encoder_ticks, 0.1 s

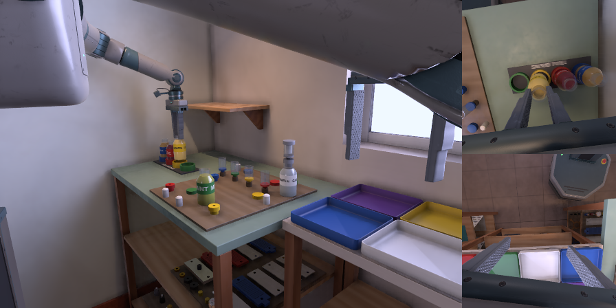R joints 54 51 -47 114 -105 111 -128, 541 -324 252, 0 0 -100, 0 100 0, 128. L joints 96 81 -120 83 94 -66 13, 479 688 153, 0 0 -100, -21 98 0, 33. Torso joints 838. Base. Camera 133 -619 374, 41 88 -23, 90 -43 -3
2661,2626,1517,3347,848,3308,592,128,3145,2970,677,2991,3122,1296,2195,33,838,0,0,2048

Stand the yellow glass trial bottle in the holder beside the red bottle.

2661,2626,1517,3348,848,3308,592,128,3139,2970,677,2981,3126,1303,2184,0,838,0,0,2048
